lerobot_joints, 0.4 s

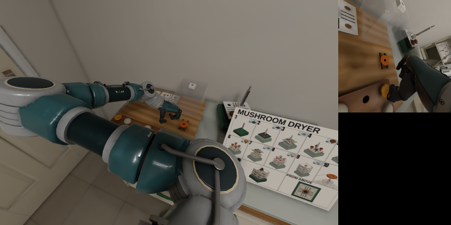R joints 100 -5 115 114 -132 -42 50, 240 -492 107, -18 16 -97, -70 -72 1, 30, tips 16 16 107, 16 78 108, 6 44 74, -10 41 66, -21 39 59. Torso joints 739. Base. Head -68 45. Camera 84 -79 613, 26 -65 -71, -93 -37 0
{"j1.pos": 100.2, "j2.pos": -4.7, "j3.pos": 115.0, "j4.pos": 113.5, "j5.pos": -132.3, "j6.pos": -42.0, "j7.pos": 49.6, "grip.pos": 31, "thumb_x.pos": 15.6, "thumb_y.pos": 16.1, "thumb_z.pos": 106.8, "index_x.pos": 15.9, "index_y.pos": 77.6, "index_z.pos": 107.9, "middle_x.pos": 6.2, "middle_y.pos": 43.9, "middle_z.pos": 73.9, "ring_x.pos": -9.5, "ring_y.pos": 40.6, "ring_z.pos": 66.1, "little_x.pos": -21.4, "little_y.pos": 38.6, "little_z.pos": 59.3, "t1.pos": 739.0, "forward.pos": 0.0, "left.pos": 0.0, "turn_left.pos": 0.0, "pan.pos": -68.0, "tilt.pos": 45.0}

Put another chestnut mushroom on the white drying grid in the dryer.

{"j1.pos": 104.1, "j2.pos": -8.4, "j3.pos": 124.3, "j4.pos": 101.0, "j5.pos": -148.6, "j6.pos": -50.7, "j7.pos": 75.1, "grip.pos": 31, "thumb_x.pos": 15.7, "thumb_y.pos": 16.4, "thumb_z.pos": 107.0, "index_x.pos": 15.6, "index_y.pos": 76.9, "index_z.pos": 107.9, "middle_x.pos": 6.2, "middle_y.pos": 44.0, "middle_z.pos": 73.3, "ring_x.pos": -9.5, "ring_y.pos": 40.6, "ring_z.pos": 65.7, "little_x.pos": -21.0, "little_y.pos": 38.6, "little_z.pos": 58.9, "t1.pos": 739.2, "forward.pos": -0.1, "left.pos": 0.0, "turn_left.pos": 0.0, "pan.pos": -68.0, "tilt.pos": 45.0}
